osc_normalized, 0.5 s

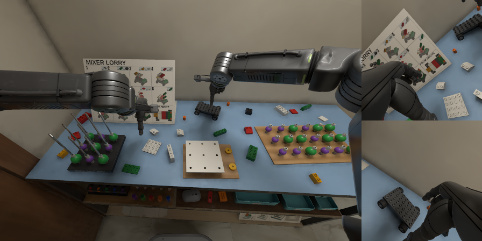R 633 -141 155, -1 0 -100, 97 -23 -1, 54, tips 13 -6 105, 13 84 105, 5 37 62, -8 34 56, -18 33 50. L 460 123 185, -1 0 -100, -100 0 1, 81, tips 13 10 103, 18 -89 104, 3 -90 105, -11 -90 102, -24 -88 86. Base. Head 0 46. Camera 138 -2 521, 69 0 -72, 0 -100 0

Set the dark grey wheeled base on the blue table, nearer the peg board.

[-0.019, 0.019, 0.016, -0.003, -0.005, 0.000, -0.33, 0.000, 0.000, 0.000, 0.000, 0.000, 0.000, 0.000, 0.000, 0.000, 0.000, 0.000, 0.000, 0.000, 0.000, 0.000, -0.019, 0.019, 0.007, -0.003, -0.005, 0.000, -1.00, 0.000, 0.000, 0.000, 0.000, 0.000, 0.000, 0.000, 0.000, 0.000, 0.000, 0.000, 0.000, 0.000, 0.000, 0.000, 0.082, -0.150, -0.089, 0.000, 0.000]
